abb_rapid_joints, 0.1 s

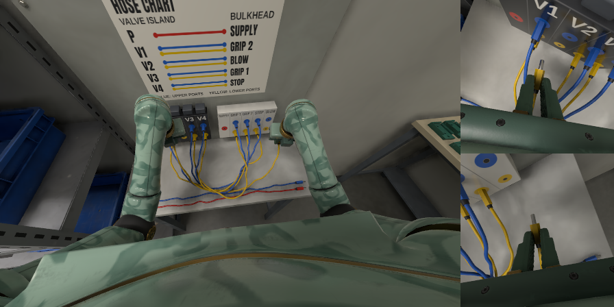R joints 16 12 -11 115 60 -138 78, 443 -246 145, 32 -7 -94, -20 -98 1, 11. L joints 23 -2 -18 111 54 -150 89, 464 161 182, 34 11 -93, 24 -97 -3, 11. Torso joints 461. Base. Camera 99 -9 635, 53 -6 -84, -12 -99 0
T_ROB_R: MoveAbsJ [15.8,12.5,-11.5,115.1,59.7,-138.0,78.0], vmax, fine, tool0;
T_ROB_R: g_MoveTo 11.1;
T_ROB_L: MoveAbsJ [23.1,-1.9,-17.8,110.8,53.8,-150.1,88.9], vmax, fine, tool0;
T_ROB_L: g_MoveTo 11.2;
Set_torso [461.3];
Set_base [0.0,0.0,0.0];

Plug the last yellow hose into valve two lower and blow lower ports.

T_ROB_R: MoveAbsJ [19.3,16.0,-15.1,109.0,58.1,-125.6,65.3], vmax, fine, tool0;
T_ROB_R: g_MoveTo 0.2;
T_ROB_L: MoveAbsJ [25.2,8.2,-26.3,105.3,53.0,-129.0,77.0], vmax, fine, tool0;
T_ROB_L: g_MoveTo 0.1;
